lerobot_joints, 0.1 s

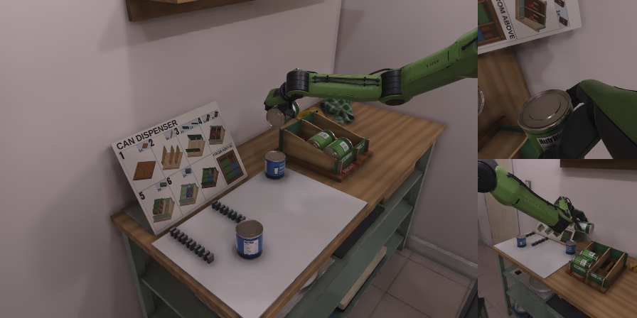R joints 11 52 81 -83 22, 421 -650 1025, -43 -48 -76, 74 -67 0, 67, tips 17 5 125, 24 87 125, 6 87 125, -10 38 59. Torso joints 831. Base. Camera 724 488 1541, -10 -85 -52, -99 14 -2
{"j1.pos": 11.5, "j2.pos": 51.9, "j3.pos": 81.2, "j4.pos": -82.6, "j5.pos": 21.9, "grip.pos": 69, "thumb_x.pos": 17.1, "thumb_y.pos": 5.2, "thumb_z.pos": 124.7, "index_x.pos": 23.6, "index_y.pos": 86.7, "index_z.pos": 125.5, "middle_x.pos": 6.1, "middle_y.pos": 87.1, "middle_z.pos": 125.2, "ring_x.pos": -10.0, "ring_y.pos": 37.9, "ring_z.pos": 58.8, "t1.pos": 830.8, "forward.pos": 0.0, "left.pos": 0.0, "turn_left.pos": 0.0}

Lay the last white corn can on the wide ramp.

{"j1.pos": 11.6, "j2.pos": 51.8, "j3.pos": 81.5, "j4.pos": -83.0, "j5.pos": 21.8, "grip.pos": 54, "thumb_x.pos": 18.1, "thumb_y.pos": 46.5, "thumb_z.pos": 116.7, "index_x.pos": 21.7, "index_y.pos": 65.3, "index_z.pos": 123.0, "middle_x.pos": 5.9, "middle_y.pos": 65.6, "middle_z.pos": 121.0, "ring_x.pos": -10.0, "ring_y.pos": 37.8, "ring_z.pos": 58.8, "t1.pos": 831.0, "forward.pos": 0.0, "left.pos": 0.0, "turn_left.pos": -5.3}
